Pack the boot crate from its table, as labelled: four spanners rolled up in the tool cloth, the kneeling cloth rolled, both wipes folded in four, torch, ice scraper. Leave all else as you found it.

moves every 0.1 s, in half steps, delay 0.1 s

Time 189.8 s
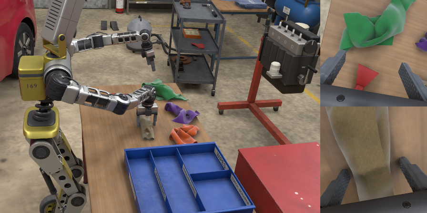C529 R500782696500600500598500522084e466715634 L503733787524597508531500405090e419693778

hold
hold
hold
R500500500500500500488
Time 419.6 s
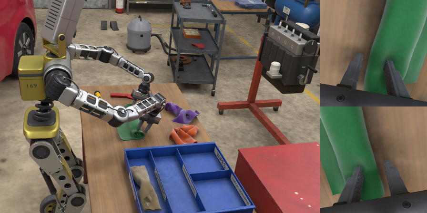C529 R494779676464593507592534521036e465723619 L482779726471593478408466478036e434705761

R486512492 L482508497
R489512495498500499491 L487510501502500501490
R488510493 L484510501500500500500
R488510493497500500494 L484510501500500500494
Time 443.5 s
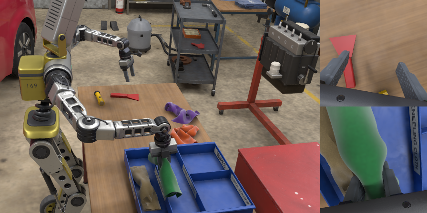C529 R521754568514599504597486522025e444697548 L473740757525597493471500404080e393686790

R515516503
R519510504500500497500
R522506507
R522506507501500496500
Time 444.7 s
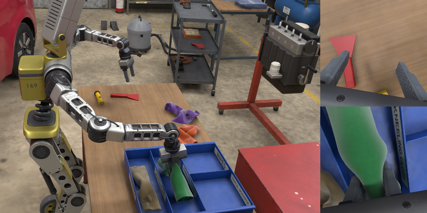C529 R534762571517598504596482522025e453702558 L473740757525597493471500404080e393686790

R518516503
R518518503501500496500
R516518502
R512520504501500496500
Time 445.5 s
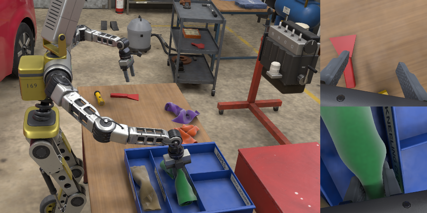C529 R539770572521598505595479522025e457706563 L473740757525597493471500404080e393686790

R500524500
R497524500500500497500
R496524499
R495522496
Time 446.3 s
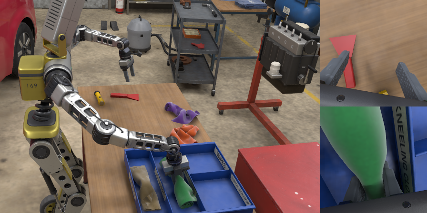C529 R539778572522597505595477522025e456709564 L473740757525597493471500404080e393686790

R499502502502500501523
R499500502
R498498499500500500510
R497496498
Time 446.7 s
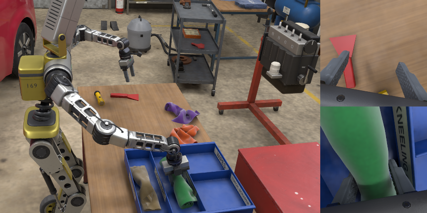C529 R539778572522597506595478521058e456709564 L473740757525597493471500404080e393686790

R498494499500500500506
R496486499e497486488
R494476498500500500504
R490464497
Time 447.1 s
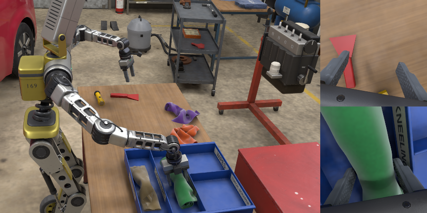C529 R538776572522597506595478522068e456708563 L473740757525597493471500404080e393686790

R488454499500500500504
R488442499
R490442497
R492462497
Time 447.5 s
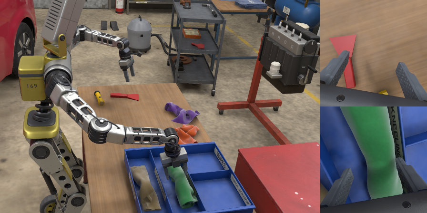C529 R536766571522597505595477521072e453704558 L473740757525597493471500404080e393686790

R496486499
hold
hold
R494490498504512505503
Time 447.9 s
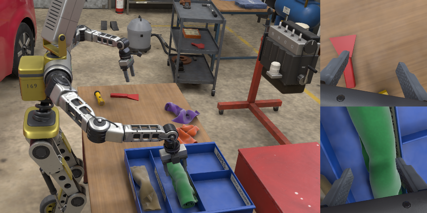C529 R535762571522597505595478521072e452702556 L473740757525597493471500404080e393686790

R486480495506524509507
R482474494506530512500
R481474496506532512503
R481474496506532512500
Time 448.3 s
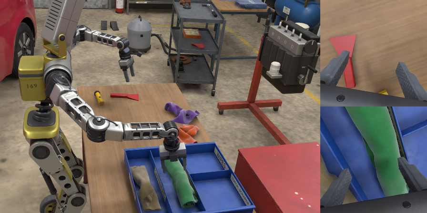C529 R532758570516598506599484504082e452701556 L473740757525597493471500404080e393686790

R481474496506530512504
R481474496506530512500
R482472497506530512503
R482472497506530512500
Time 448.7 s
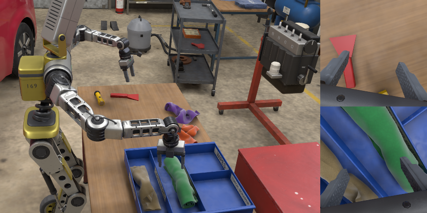C529 R528752569510599508598492481089e451699555 L473740757525597493471500404080e393686790

R482472497506530512503
R481478496503532510500
R481482499500532507500
R481484499499532504500
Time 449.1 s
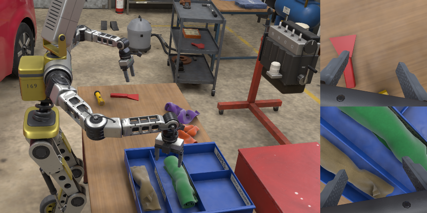C529 R524747569504599509591500458092e451697554 L473740757525597493471500404080e393686790

R481484499498532503504
R480486497498532503500
R481486496498532503500
R481486496498534503500e485486487
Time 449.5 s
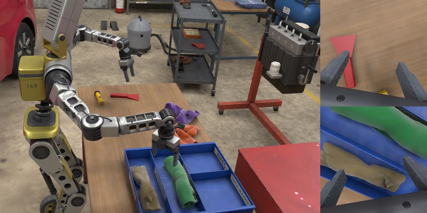C529 R520744568504600507578501438096e448696551 L473740757525597493471500404080e393686790

R481486499498534503505
R481486499498532503500
R481486496498532503500
R481486496498532503500
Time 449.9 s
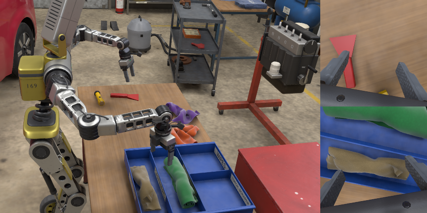C529 R516741568503600504561501421101e445694549 L473740757525597493471500404080e393686790

R481486499498532503504
R482486497498534503500
R481486496498534503503
R480486497498532503500
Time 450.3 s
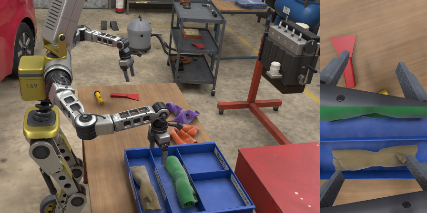C529 R512738567502600501539501408108e442693547 L473740757525597493471500404080e393686790

R481486499498530503500
R490490500499520502500
R497496500
hold
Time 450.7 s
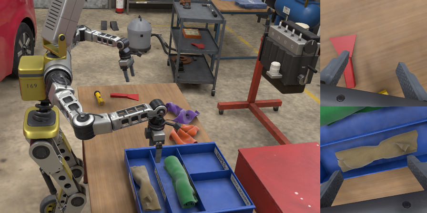C529 R509735567500600500522500402108e441692546 L473740757525597493471500404080e393686790

hold
R501504528 L514502491500494503503
R503506560 L529504481502490504506
R508506573 L535506476501488506500
R510506572e517506515 L534504478499486504503e548492486
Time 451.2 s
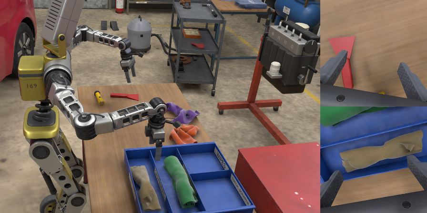C529 R509736573501600500522500403108e443693547 L476740755524597494475500403086e397686789

R508506570e533506526 L534502478499486504500
R508506570 L537502477502486504503
R510508572 L537504477501486506500
R508508570 L534504478501486506503
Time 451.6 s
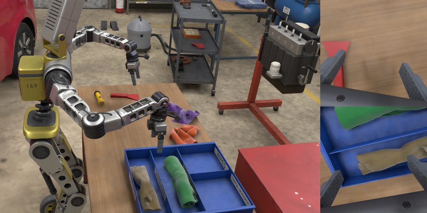C529 R511737588500600500522500403108e450695553 L483741750521598497485500401092e408684785

R509506569 L534504478500486503500
R509506569502498501500 L534506478500488503503
R508506570 L534504478499488504500
R508506570500500500500 L534502478501486506503
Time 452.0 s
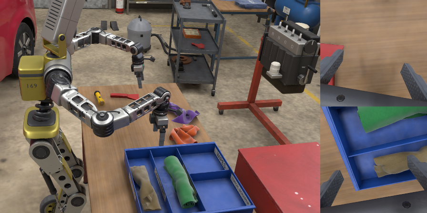C529 R513739603500600500523500403108e457697560 L490742745517598499495500400098e417685780

R511508570 L534504478502486504500
R512512571501500498500 L535508479500488503500
R514514569501500496500 L535510479499490502500
R514514569501500496500 L535508476500492500500
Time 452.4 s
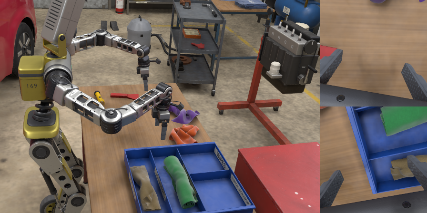C529 R516740618500600500523500403108e464699570 L497743740514599501504500400101e426685773

R513512567501500496500 L536508474500492500500
R513512567502500497500e522500548 L538510476500492500503
R514512565502500494500 L537510477501492498500
R513512567 L534510478501492498500
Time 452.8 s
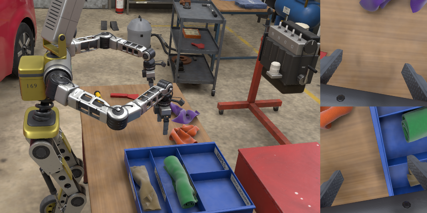C529 R519743633503600501523500403108e469700580 L505745735513599501511500401103e433686766

R511512570501500496500 L534508478500492500500
R511512570502500494500 L535508476500494500503
R512512571 L535508476500494500500
R514510569501500496500 L534508478501492498500
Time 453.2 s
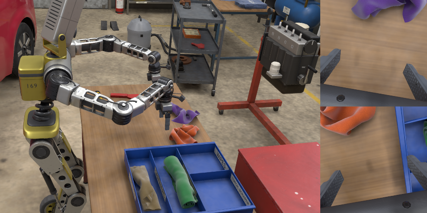C529 R522746647507600501523500403108e472701592 L512747730513599502516500401107e440688758

R514508569501500496500 L534510478501492498500
R513508564502500494500 L531510481500494500500
R509506539 L519506487498496499500
hold
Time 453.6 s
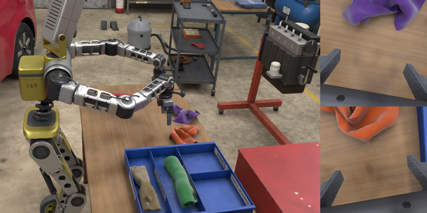C529 R525748662509600502522500403108e474702605 L519749725513599503521501402107e445689748

hold
hold
hold
hold
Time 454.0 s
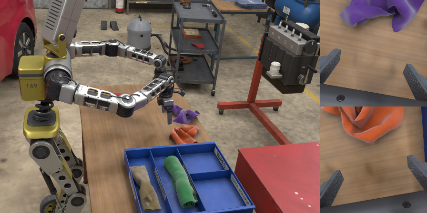C529 R525748663510599502523500403108e474702606 L520749724513599503522500402107e445689747

L503498500
hold
hold
R499500502
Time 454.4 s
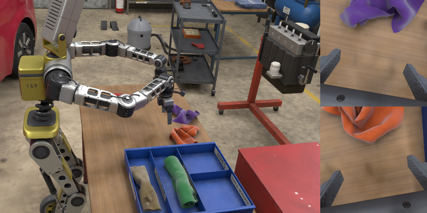C529 R525748663510599502523500403108e474702606 L521749724513599503522500403107e445689747

hold
hold
R499498512502498497496 L500498507503514500503
R499496524502496494493 L499494514504526501495
R501496533503496492500 L499492519506532502500e494488508
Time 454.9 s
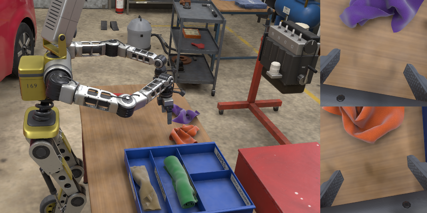C529 R525748664511599503523500403108e474702606 L521749725514599503519501402110e445689747

R502496534504496491496 L497492518506532502491
R502498531504496491500 L497494518506532499500
R501498533504496491497 L498494516506532499497
R501498533503496490500 L500494517504532501500
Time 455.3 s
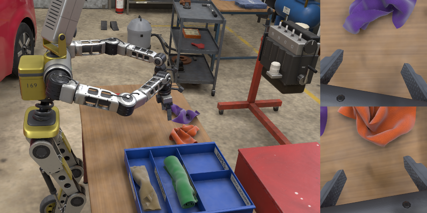C529 R525747671517598506526501403097e474702610 L520747728514599504495505400098e444688750

R499496532502496491496 L500494517506532502497
R498496533503494492500 L500494517506532502500
R499496532504496491497 L500494517506532499496
R498498530504496491500e502496511 L499494519506532499500
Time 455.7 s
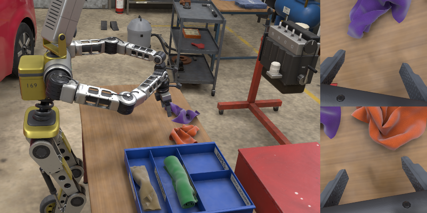C529 R525747678523597508529501404090e474702613 L520746732515599505471509405092e443687751

R498496533504496491496 L497494518506532502497
R501494533504496491500 L500492517506530502500
R501496533503496492496 L501492516504530501497
R502496531502496491500 L500492517506532499500
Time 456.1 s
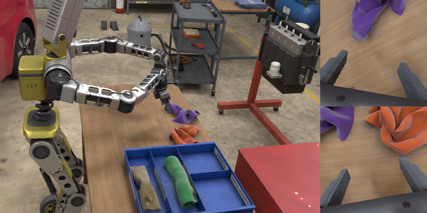C529 R525746685530595512532502405083e474701616 L520745736515599505450512414085e442687753

R501496533503496490497e498500513 L499494519506532499497e495490511
R501496533504496491500e498498516 L499494519504532501500
R501496533504496491496 L500492517506532502496
R500494530504496491500 L501492516506532502500
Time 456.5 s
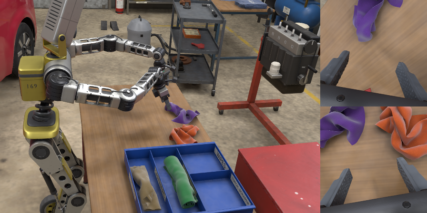C529 R526745692535592515535501406076e474701620 L520743739517598505431515429079e441685755

R500496530503496492497 L499494514504532501497
R499494532503496492500 L499494514506532499500
R501494533503494490496 L498496516506532499497
R501496533503494490500 L500494517504532501500
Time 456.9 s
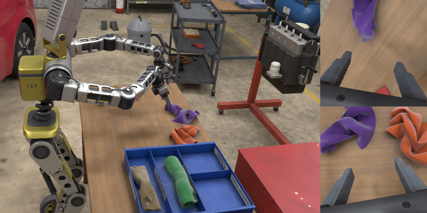C529 R526744698541590518538501407069e473701624 L520742743517598505416517449072e440685757

R502496531504496491497 L501494518504530501497
R501496533504496491500 L501494518507530500500
R500496530503496492500 L498494516507530500500
R499498522 L497494510503520500500
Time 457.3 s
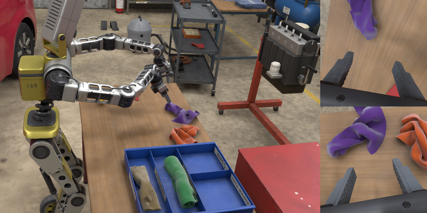C529 R526743705546586522541501409062e472701628 L520740746518598505406519470066e439685758

L499498504
L501500498500500500500
hold
L500500500
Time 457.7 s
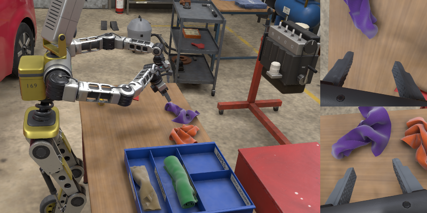C529 R526743708547585523542501409062e472701630 L520740748519598505404519479066e439684759

hold
B504500500
B513500500
B522500500
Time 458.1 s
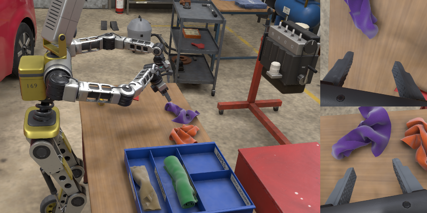C529 R527742708548585523542501409062e472701630 L521739748519598505404519479066e439684759

R503504500500500500500 B521500500
hold
hold
R496494499
